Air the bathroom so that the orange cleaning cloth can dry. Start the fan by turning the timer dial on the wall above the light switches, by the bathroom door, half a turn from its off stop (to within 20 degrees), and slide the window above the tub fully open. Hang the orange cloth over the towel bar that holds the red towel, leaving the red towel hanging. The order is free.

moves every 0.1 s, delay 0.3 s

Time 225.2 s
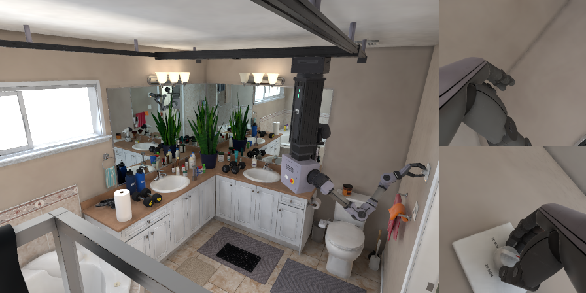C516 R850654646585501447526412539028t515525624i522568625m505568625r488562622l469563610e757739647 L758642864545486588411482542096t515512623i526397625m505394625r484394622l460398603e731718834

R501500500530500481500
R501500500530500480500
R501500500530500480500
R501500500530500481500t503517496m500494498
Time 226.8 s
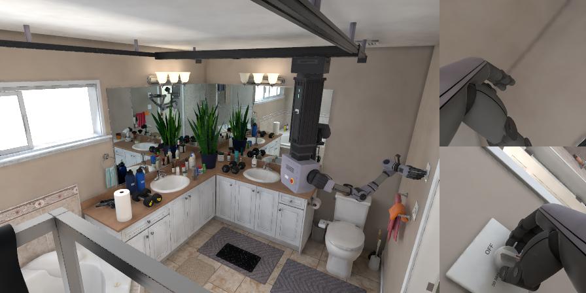C516 R850654647585499447447501415028t514525624i522569625m505568625r488562622l469563610e775721687 L758642864545486588411482542096t515512623i526397625m505394625r484394622l460398603e731718834

R501500500510500495500
hold
hold
R501500500500500500500
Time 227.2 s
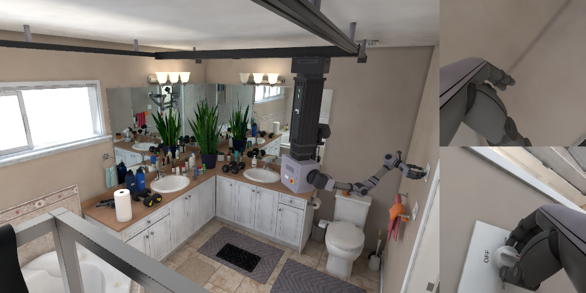C516 R850654647584500446450537421028t514525624i522569625m505568625r488562622l469563610e777712691 L758642864545486588411482542096t515512623i526397625m505394625r484394622l460398603e731718834

hold
hold
Rt502511497i499492498m500496498
Rt501503500i500498500m500499500
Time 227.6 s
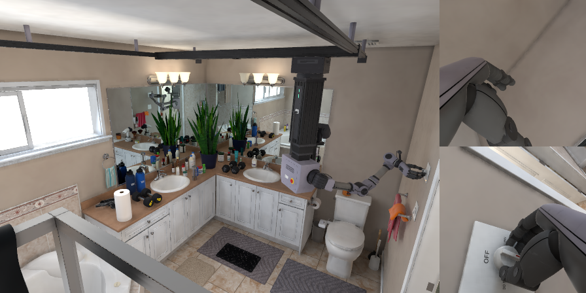C516 R850654647584500446450538422028t515525624i522569625m505568625r488562622l469563610e778711691 L758642864545486588411482543096t515512623i526397625m505394625r484394622l460398603e731718834

Rt500499500i500501500m500501500
Rr500501500l500501500
Rt500499500m500501500r500502500l500502500
Rt500499500i500501500m500501500r500502500
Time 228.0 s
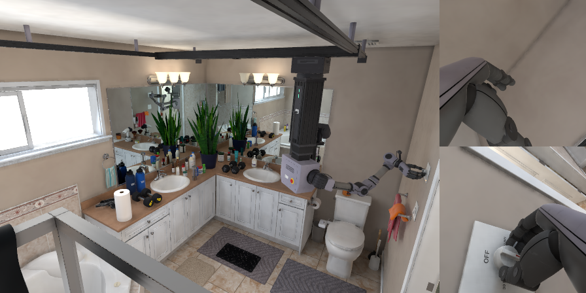C516 R850654647584500446450538422030t515525624i523570625m505569625r488562622l469563610e778711691 L758642864545486588411482542096t515512623i526397625m505394625r484394622l460398603e731718834

Rt500497500i500503500m500503500r500504500l499504500
Rt500493500i501507500m500508500r499509500l498508500
Rt500491500i501510500m500510500r499511500l498512500
Rt500489500i501510500m500510500r499512500l497513500
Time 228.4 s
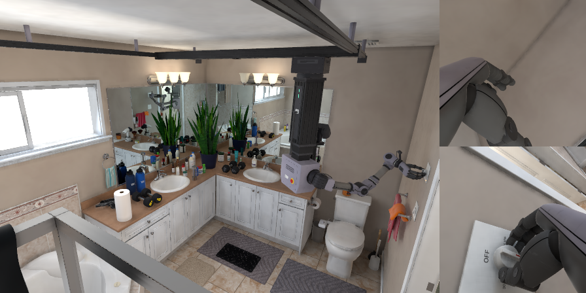C516 R851654647584500446450538422033t515523624i523572625m505571625r488564622l468565610e778711691 L758642864545486588411482542096t515512623i526397625m505394625r484394622l460398603e731718834

Rt500489500i501510500m500510500r499514500l497514500
Rt500489500i501510500m500510500r499515500l498510500
Rt500489500i501511500m500511500r499514500l498507498
Rt500490500i501509500m500510500r499511500l498508497
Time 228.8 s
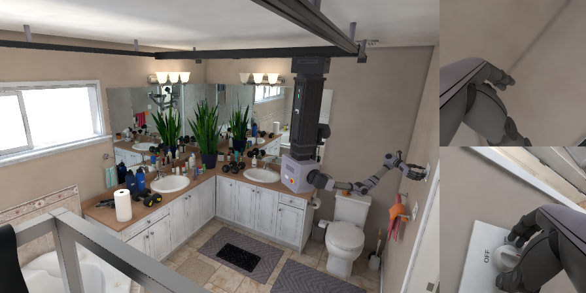C516 R851654647584500446450538422055t515512624i524583625m505582625r486578622l465580610e778711691 L758642864545486588411482542096t515512623i526397625m505394625r484394622l460398603e731718834

Rl498507497
Ri500501500l499507497
hold
hold
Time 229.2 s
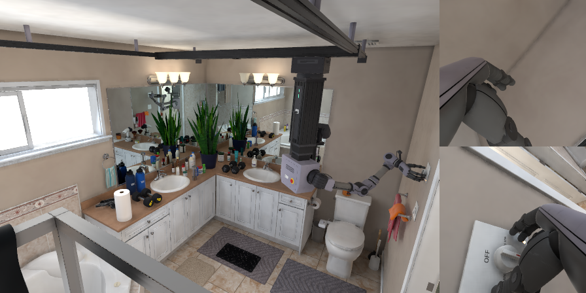C516 R851654647584500446450538422082t514498624i525596626m505596626r485595622l463591608e778711691 L758642864545486588411482543096t515512623i526397625m505394625r484394622l460398603e731718834

R498500501
R491500505
R483500510
R475501516
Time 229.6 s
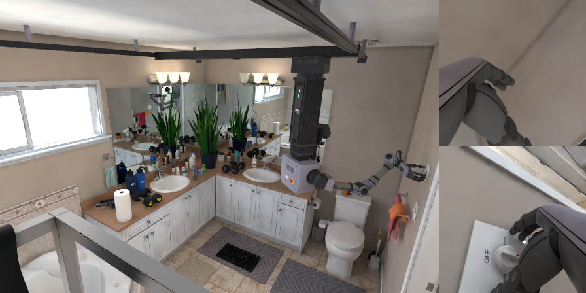C516 R851654647584500446450538422085t514497624i525596626m505597626r485597622l462592608e778711691 L758642864545486588411482543096t515512623i526397625m505394625r484394622l460398603e731718834

R469503521
R464504523
R464506524
R472505518
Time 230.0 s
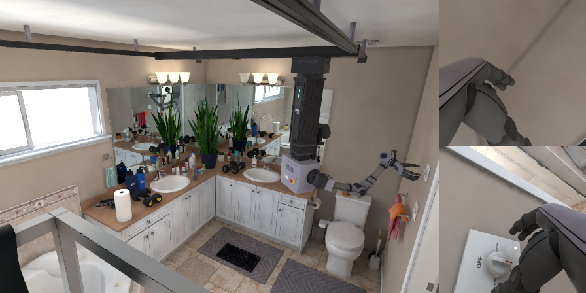C516 R842654652585500447450538422085t514497624i525596626m505597626r485597622l462592608e776714694 L758642864545486588411482542096t515512623i526397625m505394625r484394622l460398603e731718834

R480503513
R490501506
hold
hold
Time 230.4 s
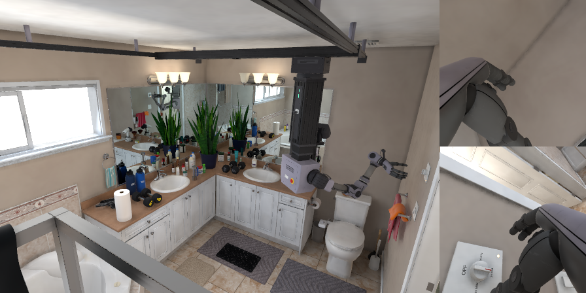C516 R829656660585500447450538422085t514497624i525596626m505597626r485597622l462592608e772721702 L758642864545486588411482542096t515512623i526397625m505394625r484394622l460398603e731718834

hold
hold
hold
hold
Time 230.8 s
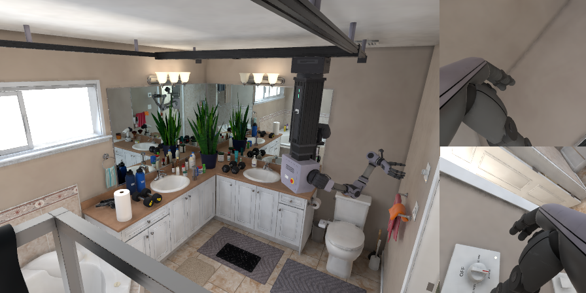C516 R827657661584500446450538422085t514497624i525596626m505597626r485597622l462592608e772722704 L758642864545486588411482543096t515512623i526397625m505394625r484394622l460398603e731718834

hold
hold
hold
hold
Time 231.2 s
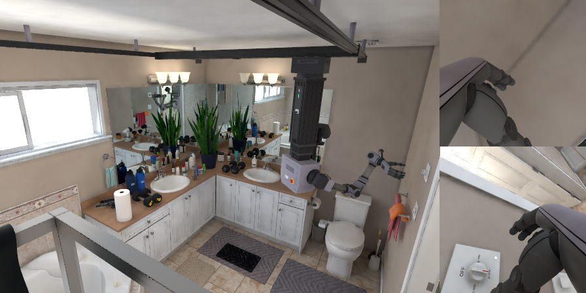C516 R827657661584500446450538422085t514497624i525596626m505597626r485597622l462592608e772722704 L758642864545486588411482543096t515512623i526397625m505394625r484394622l460398603e731718834

hold
hold
hold
hold
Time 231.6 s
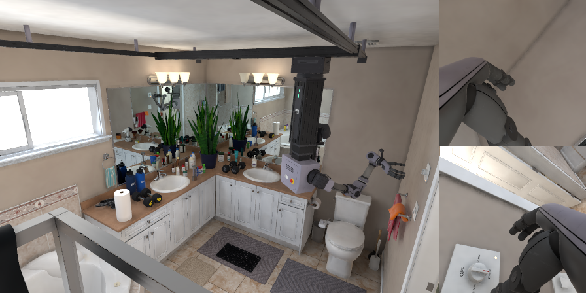C516 R827657661584500446450538422085t514497624i525596626m505597626r485597622l462592608e772722704 L758642864545486588411482542096t515512623i526397625m505394625r484394622l460398603e731718834

hold
hold
hold
hold
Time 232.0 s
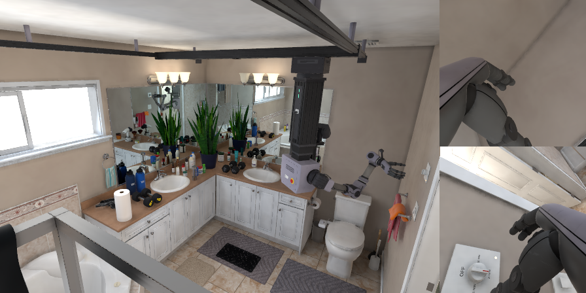C516 R827657661584500446450538422085t514497624i525596626m505597626r485597622l462592608e772722704 L758642864545486588411482542096t515512623i526397625m505394625r484394622l460398603e731718834

hold
hold
hold
hold
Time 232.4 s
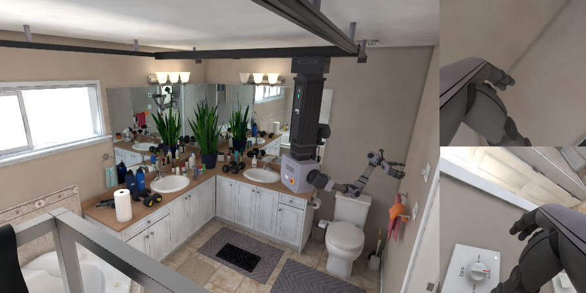C516 R827657661584500446450538422085t514497624i525596626m505597626r485597622l462592608e772722704 L758642864545486588411482543096t515512623i526397625m505394625r484394622l460398603e731718834

hold
hold
hold
hold
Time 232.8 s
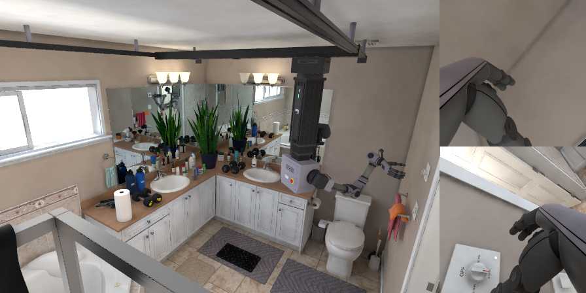C516 R827657661584500446450538422085t514497624i525596626m505597626r485597622l462592608e772722704 L758642864545486588411482543096t515512623i526397625m505394625r484394622l460398603e731718834

hold
hold
hold
hold
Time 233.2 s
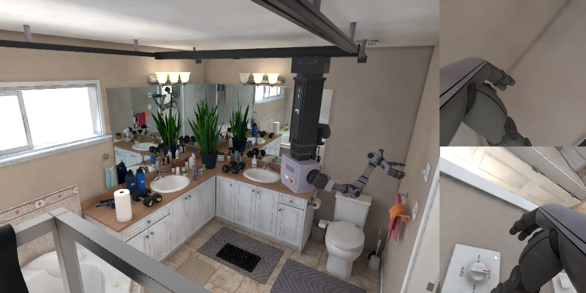C516 R827657661584500446450538422085t514497624i525596626m505597626r485597622l462592608e772722704 L758642864545486588411482543096t515512623i526397625m505394625r484394622l460398603e731718834

done
